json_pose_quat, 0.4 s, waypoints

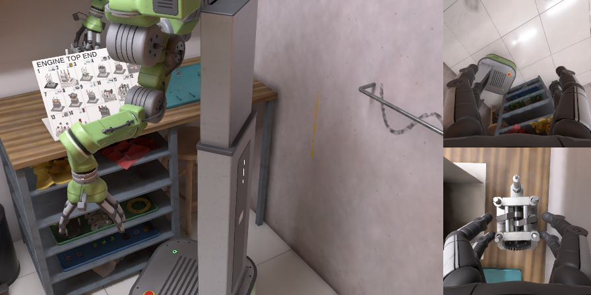R 654 -406 997, 25 35 -90, 81 -59 0, 83, tips 19 -49 146, 18 50 147, -18 49 147, -18 -49 147. L 96 468 924, 0 0 -100, 93 37 0, 126, tips 18 74 147, 18 -74 147, -18 -74 147, -18 74 147. Base. Camera -506 1272 1782, 26 -80 -54, -95 -32 2
{"right": {"position": [0.654, -0.406, 0.997], "rotation": [0.101, -0.870, -0.441, -0.194], "gripper": 0.083, "thumb": [0.019, -0.049, 0.146], "index": [0.018, 0.050, 0.147], "middle": [-0.018, 0.049, 0.147], "ring": [-0.018, -0.049, 0.147]}, "left": {"position": [0.096, 0.468, 0.924], "rotation": [0.001, 0.560, 0.828, 0.000], "gripper": 0.126, "thumb": [0.018, 0.074, 0.147], "index": [0.018, -0.074, 0.147], "middle": [-0.018, -0.074, 0.147], "ring": [-0.018, 0.074, 0.147]}, "base": [0.000, 0.000, 0.000]}

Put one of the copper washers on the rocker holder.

{"right": {"position": [0.631, -0.438, 1.050], "index": [0.018, 0.049, 0.147], "middle": [-0.018, 0.050, 0.147]}, "left": {"rotation": [0.001, 0.560, 0.828, 0.001]}}
